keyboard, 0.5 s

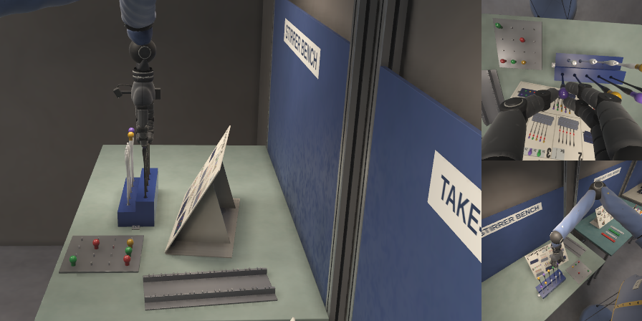R -270 586 1779, 0 100 0, -8 0 100, 10, tips 0 -17 176, 15 16 178, -15 14 177. Base. Camera 866, 1 34 94, 100 -3 0

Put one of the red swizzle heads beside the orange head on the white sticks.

> a1 r23 s3 z5 thumb 0 -3 0 index 0 4 0 middle 0 4 1
